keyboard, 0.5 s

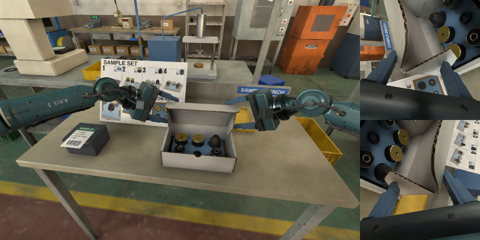R 175 299 449, -65 52 55, -38 -85 36, 74. L -36 300 478, 78 52 35, -46 85 -24, 74. Base. Head 7 36. Camera 488, 0 58 81, 100 0 0

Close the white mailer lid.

R> a1 f7 s9 i3 l1 x1 L> a1 f6 s10 i3 x1
